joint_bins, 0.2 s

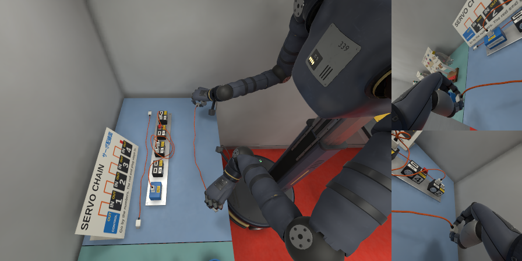R joints -11 13 -17 106 -39 -70 48, 424 -291 838, 3 -35 -93, 89 -42 19, 7, tips 15 31 124, 15 60 126, 6 45 63, -10 42 56, -22 42 51. L joints 52 35 -110 104 10 -100 115, 415 235 838, 0 35 -94, -88 -45 -17, 6, tips 15 -32 124, 17 -61 126, 6 -46 62, -10 -43 56, -22 -42 51. Torso joints 839. Base. Camera 517 409 1560, -7 -59 -81, -100 9 2

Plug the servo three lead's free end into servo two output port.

134 128 124 126 127 116 157 0 128 128 128 128 128 128 128 128 129 128 128 128 128 128 128 123 121 141 123 131 119 147 0 128 132 130 127 126 129 128 128 128 128 128 128 128 128 128 128 128 128 128
